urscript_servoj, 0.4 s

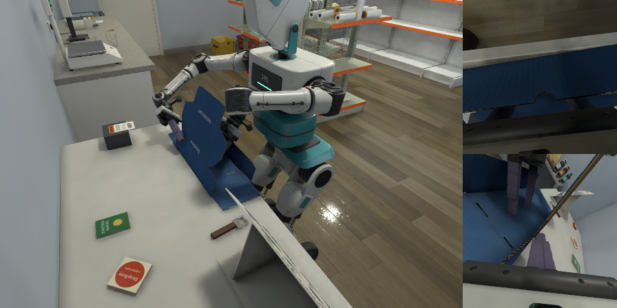R joints 69 62 -91 84 -22 64 -152, 458 -170 855, -3 93 -36, 65 30 70, 0. L joints 96 -15 -117 114 52 -91 138, 365 -72 801, 68 -1 -74, 0 100 -1, 85. Torso joints 289. Base. Camera 748 871 1522, -38 -72 -58, -88 47 -1
servoj([1.2079, 1.0794, -1.5918, 1.4631, -0.3889, 1.1084, -2.6445]) # right
rq_move(255) # right
servoj([1.6751, -0.2597, -2.0423, 1.9963, 0.8998, -1.5964, 2.4016]) # left
rq_move(85) # left
set_torso([0.289])
set_base([0.000, 0.000, 0.0000])

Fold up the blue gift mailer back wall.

servoj([1.1823, 1.1111, -1.6009, 1.5148, -0.4066, 1.0734, -2.6551]) # right
servoj([1.6588, -0.2603, -2.0561, 1.9685, 0.9160, -1.5661, 2.3760]) # left
set_torso([0.288])
